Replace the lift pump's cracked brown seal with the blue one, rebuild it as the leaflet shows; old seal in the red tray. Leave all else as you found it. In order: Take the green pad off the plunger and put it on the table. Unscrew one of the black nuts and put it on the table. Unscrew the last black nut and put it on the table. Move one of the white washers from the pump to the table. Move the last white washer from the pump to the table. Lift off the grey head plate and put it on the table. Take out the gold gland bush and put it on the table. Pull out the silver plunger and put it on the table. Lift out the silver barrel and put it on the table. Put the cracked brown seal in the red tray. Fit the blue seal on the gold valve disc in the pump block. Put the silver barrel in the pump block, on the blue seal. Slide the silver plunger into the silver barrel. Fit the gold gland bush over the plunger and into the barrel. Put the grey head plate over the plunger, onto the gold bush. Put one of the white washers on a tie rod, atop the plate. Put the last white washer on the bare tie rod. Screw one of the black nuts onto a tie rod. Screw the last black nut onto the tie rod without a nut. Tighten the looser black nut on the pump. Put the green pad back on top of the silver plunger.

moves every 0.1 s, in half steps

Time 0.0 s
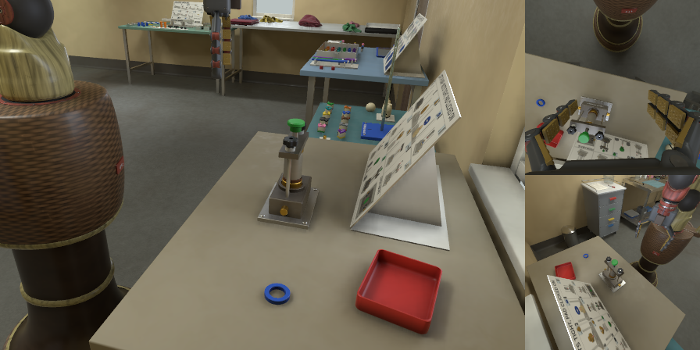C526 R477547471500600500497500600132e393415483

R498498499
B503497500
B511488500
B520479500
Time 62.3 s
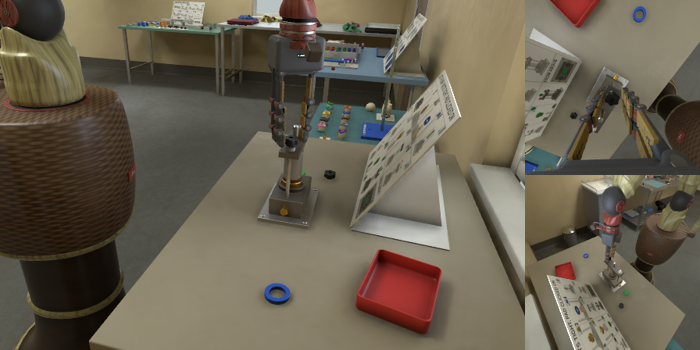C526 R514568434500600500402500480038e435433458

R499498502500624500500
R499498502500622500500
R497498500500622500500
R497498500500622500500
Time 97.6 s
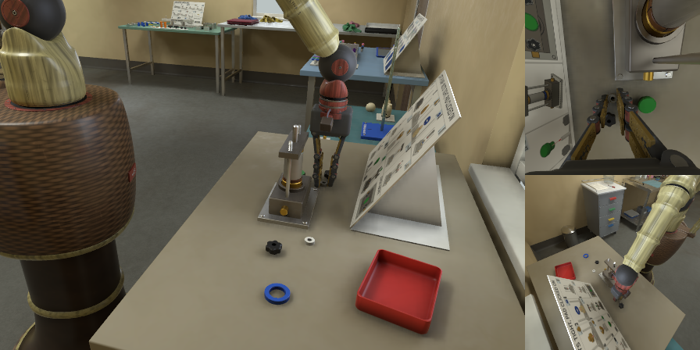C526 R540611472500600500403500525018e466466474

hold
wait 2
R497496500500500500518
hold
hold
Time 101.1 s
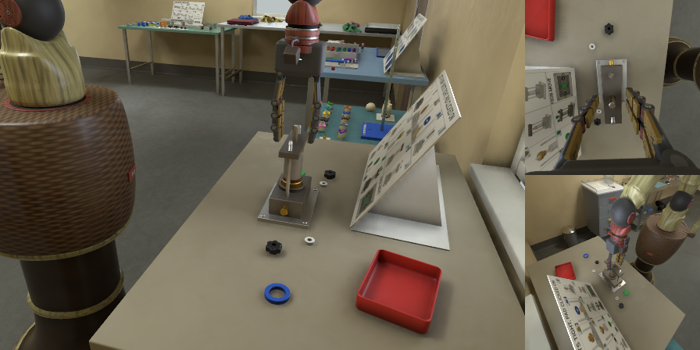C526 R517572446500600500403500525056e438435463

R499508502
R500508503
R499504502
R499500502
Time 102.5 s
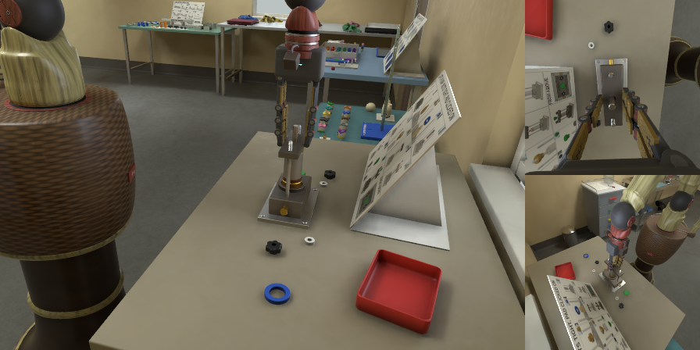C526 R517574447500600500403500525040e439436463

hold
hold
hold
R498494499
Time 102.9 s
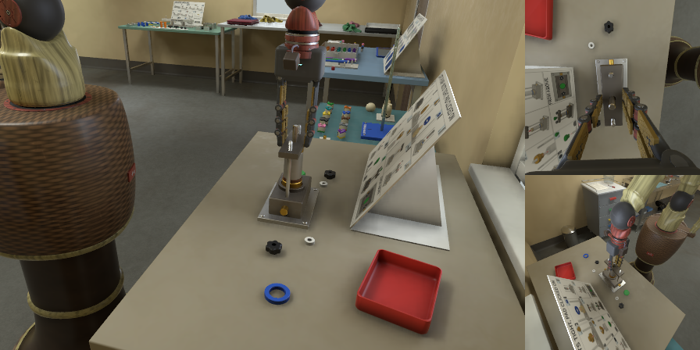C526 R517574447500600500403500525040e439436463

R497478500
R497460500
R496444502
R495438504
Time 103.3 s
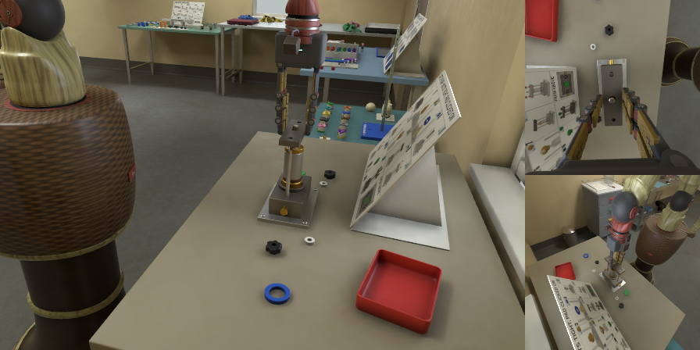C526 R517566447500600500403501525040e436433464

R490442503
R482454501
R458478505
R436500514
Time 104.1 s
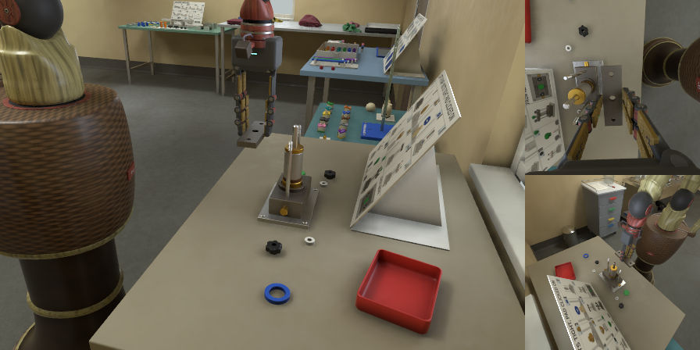C526 R495573452500600500403500525040e424427466

R456600514e541538496
R465602509e550544491
R474600505e560550488
R485592503
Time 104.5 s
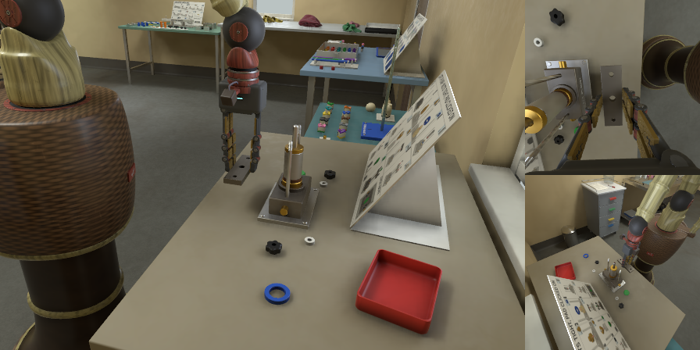C526 R489595454500600500403500525040e434436465

R492578501
R497560500
R497540500
R497524500
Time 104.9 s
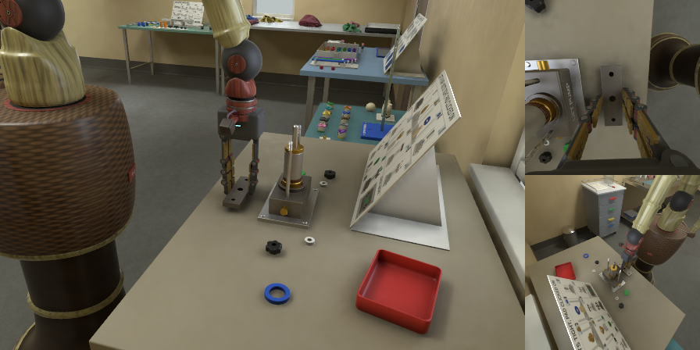C526 R489608454500600500403500525040e443444463

R498514499
R501510498
hold
hold
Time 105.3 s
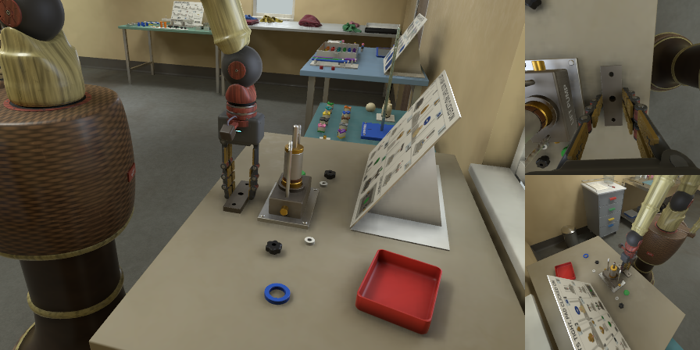C526 R489610454500600500403500525040e444446462

R497498500
hold
R497496500
hold
hold
hold
R500498500500500500516
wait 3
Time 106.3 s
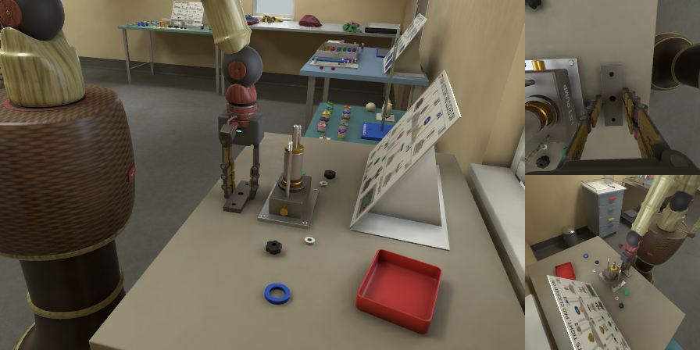C526 R489610454500600500403500525044e445446462

R497496500
hold
hold
R497482500
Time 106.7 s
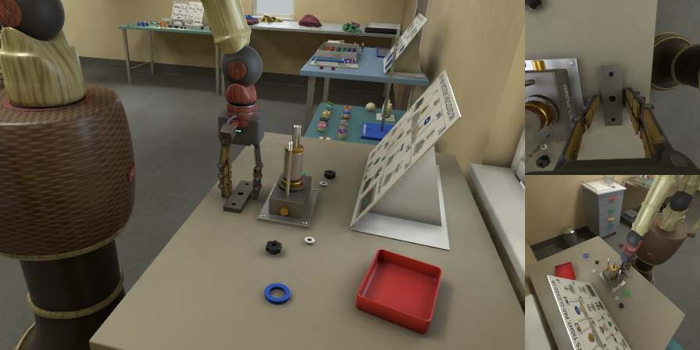C526 R489610454500600500403500525056e444446462

R498462503
R502432507
R508410509
R517394511
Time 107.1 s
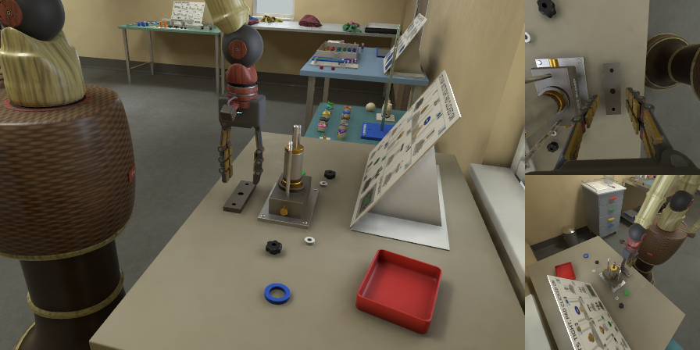C526 R490598455500600500403501525056e437438465

R523390510
R533388510
R540386511
R548394507
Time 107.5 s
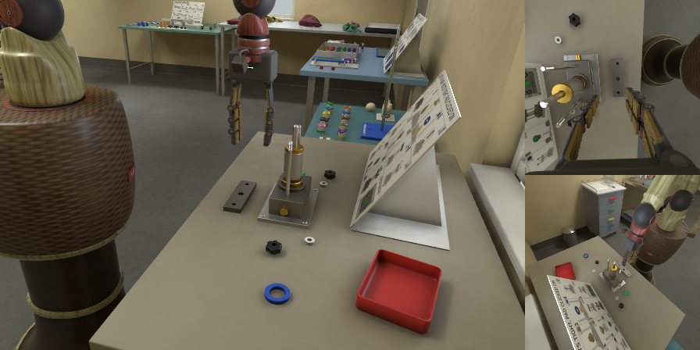C526 R496575457500600499403501525056e426428468

R557404499
R562428482
R566452467
R560482458
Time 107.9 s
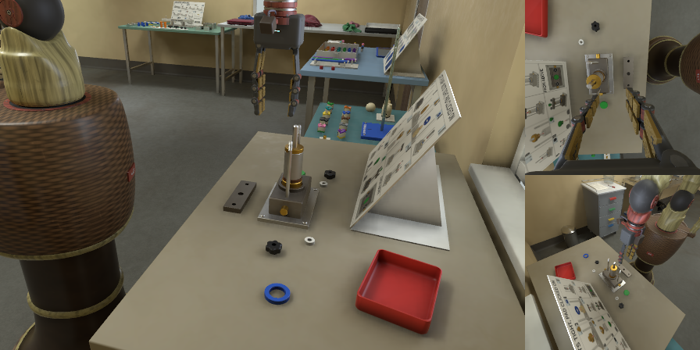C526 R509560455500600500403500525056e427426468

R553504458
R535518464
R518520476
R505528486
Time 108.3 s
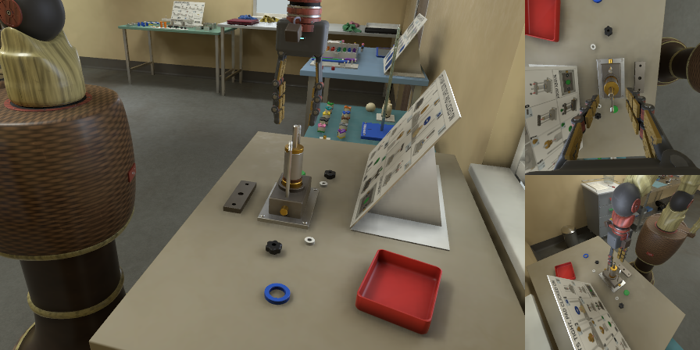C526 R518563447499600500403499525056e435431464

R501540493
R500546497
R500538500
R499524502
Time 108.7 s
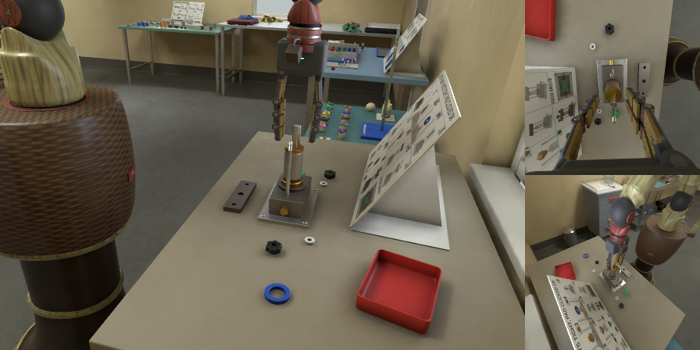C526 R518572446500600500403500525056e439435463

R497514500
R497508500
R496506499
R497506500
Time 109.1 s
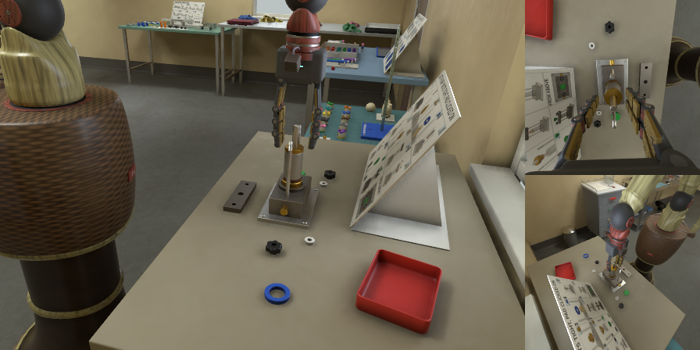C526 R518575446500600500403500525056e440436463

R497508500
hold
R497500500
hold
hold
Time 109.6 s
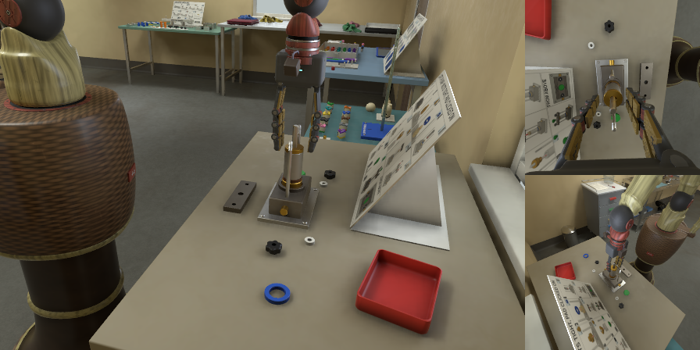C526 R518576446500600500403500525056e441437462

R499496502500500500472
hold
hold
hold
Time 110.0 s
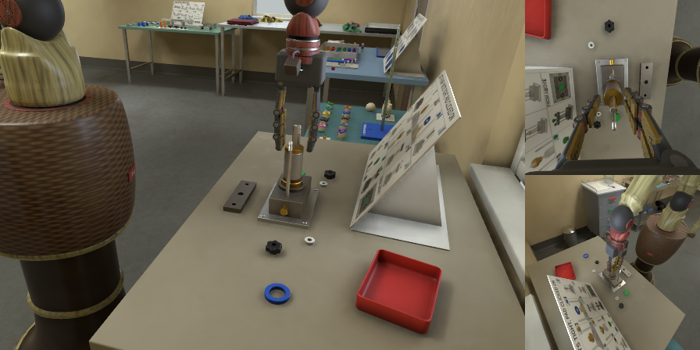C526 R518576446500600500403500525046e441437462

hold
hold
hold
hold
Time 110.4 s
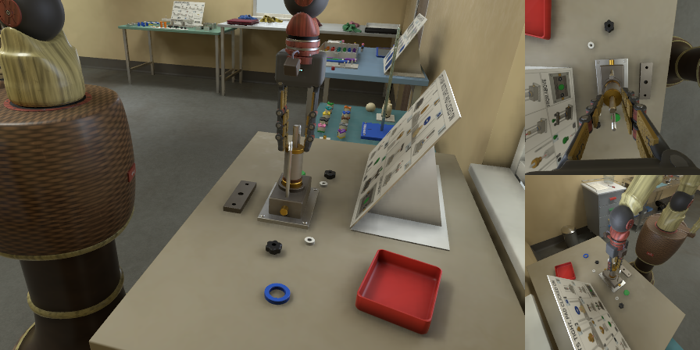C526 R518576447500600500403500525038e441437462

hold
R497484500
R496466499
R497450500
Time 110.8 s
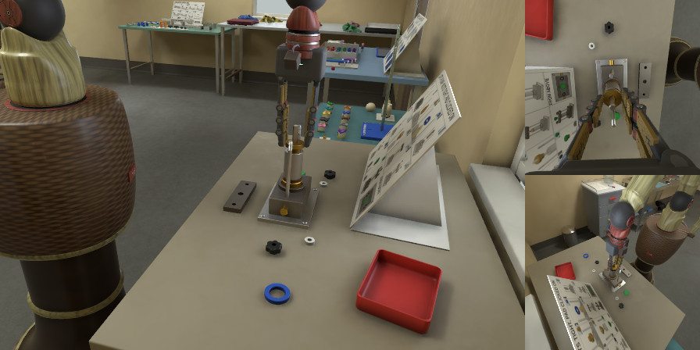C526 R518572446500600500403500525037e440436463

R500444500
R500440500
R502440501
R500450497
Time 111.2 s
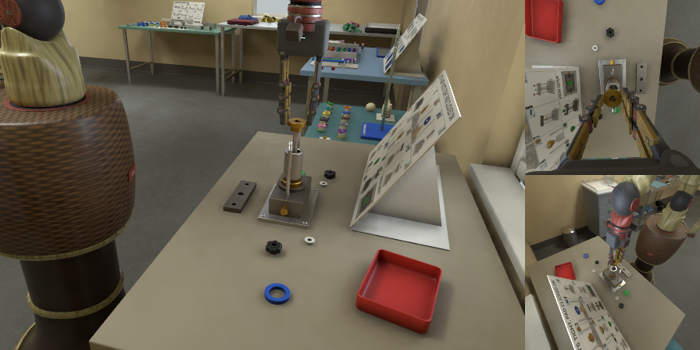C526 R518561447500600500403500525037e435431464

R497464490
R497474468
R496482444
R493498424
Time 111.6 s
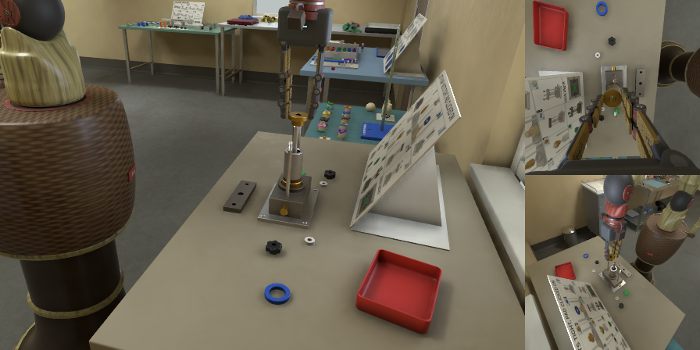C526 R518557438500600500403500525037e433430462

R492516413
R487542416
R481566427
R477586444
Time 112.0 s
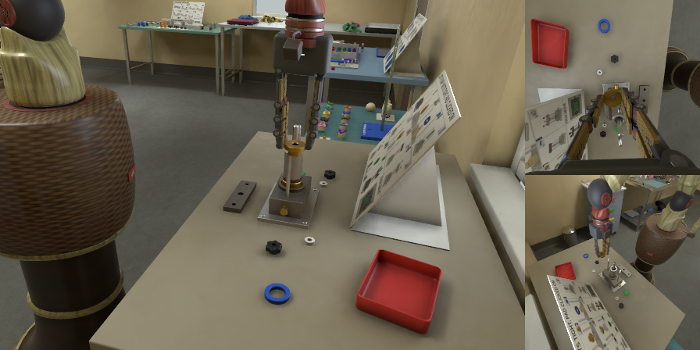C526 R515568421499600501403499525037e436434453

R479596458
R481602475
R483602487
R485596496
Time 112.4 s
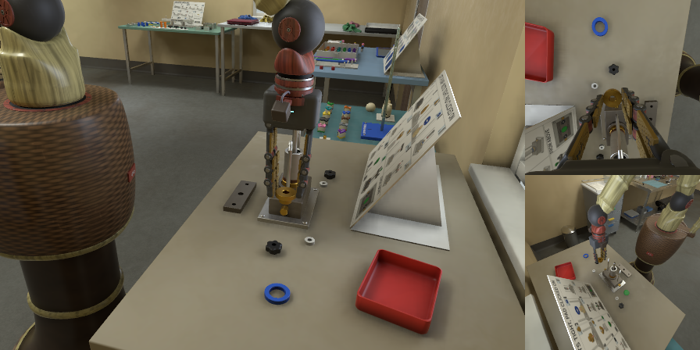C526 R512590416499600500403499525037e444444446

R487586500
R490570503
R494552505
R495534504
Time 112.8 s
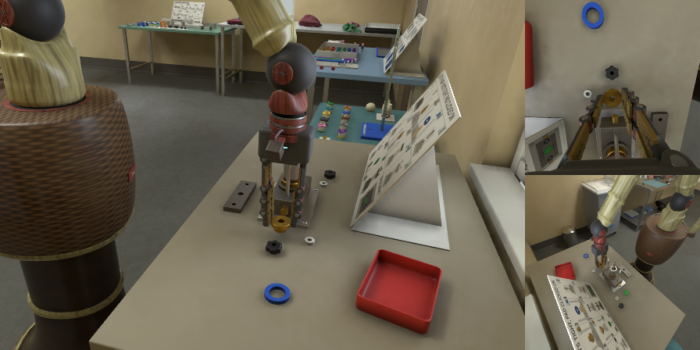C526 R510604416500600500403500525037e449453443

R496520502
R498510499
R498506499
R497504500
